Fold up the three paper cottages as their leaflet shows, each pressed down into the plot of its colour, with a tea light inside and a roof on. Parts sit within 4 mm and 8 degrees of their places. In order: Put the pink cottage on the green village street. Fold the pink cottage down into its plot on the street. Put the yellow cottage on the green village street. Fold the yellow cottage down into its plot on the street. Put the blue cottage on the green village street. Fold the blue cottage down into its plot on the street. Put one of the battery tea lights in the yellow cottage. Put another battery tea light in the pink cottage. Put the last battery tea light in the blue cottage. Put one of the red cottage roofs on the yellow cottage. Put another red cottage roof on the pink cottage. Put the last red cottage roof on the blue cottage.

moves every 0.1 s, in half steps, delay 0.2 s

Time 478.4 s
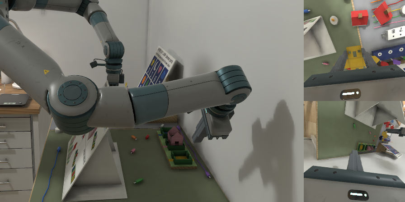C517 R536602492486576564483435574000e463562435 L465633628500600500495500600057e425523690

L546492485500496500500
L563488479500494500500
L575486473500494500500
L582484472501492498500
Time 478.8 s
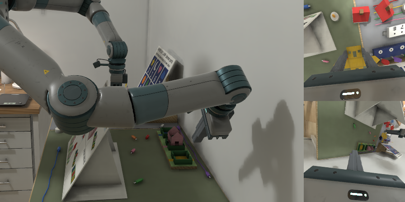C517 R536602492486576564483435574000e463562435 L470632627500600500493500600057e428522688

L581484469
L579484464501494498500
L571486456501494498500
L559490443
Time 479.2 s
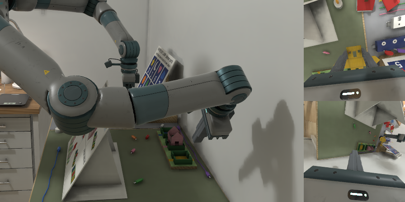C517 R536602492486576564483435574000e463562435 L483630623500600500490500599057e436522681

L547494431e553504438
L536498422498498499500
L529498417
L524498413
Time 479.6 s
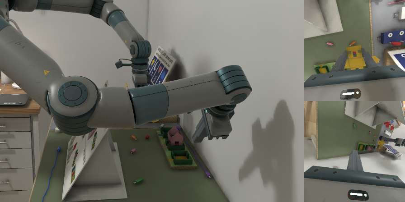C517 R536602492486576564483435574000e463562434 L493629614500600501487499599057e444522672

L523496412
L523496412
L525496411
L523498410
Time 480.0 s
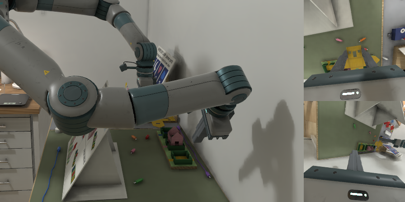C517 R536603492486576564483435574000e463562434 L498629600500600500486500599057e452524662

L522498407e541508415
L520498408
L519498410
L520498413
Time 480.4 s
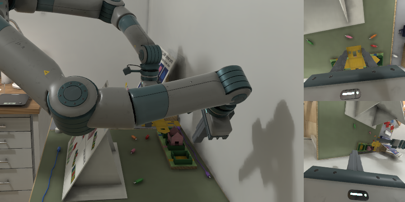C517 R536603492486576564483435574000e463562434 L503628586500600500486500599057e458525650

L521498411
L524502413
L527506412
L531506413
